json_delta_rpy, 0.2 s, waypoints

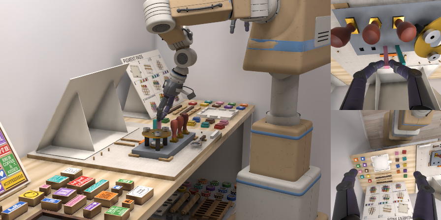R 287 -195 401, 0 0 -100, 0 100 0, 126, tips 0 -74 146, 0 74 147. L 345 310 112, 36 10 -93, -18 98 3, 7, tips 0 14 146, 0 -10 146. Base. Camera -598 1701 540, 54 -81 -23, -83 -56 1

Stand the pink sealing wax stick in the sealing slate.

{"right": {"position": {"x": 0.1, "y": -0.1, "z": 0.0}}, "left": {"position": {"x": -0.3, "y": -1.0, "z": -2.7}, "rotation": {"roll": -0.1, "pitch": -0.1, "yaw": 0.0}, "grip": 0.00, "thumb": {"thumb_x": 0.0, "thumb_y": -7.2, "thumb_z": -2.9}, "index": {"index_x": 0.0, "index_y": 11.5, "index_z": -5.2}}, "base": {"forward": 0.0, "left": -0.2, "turn_left": 0.0}}
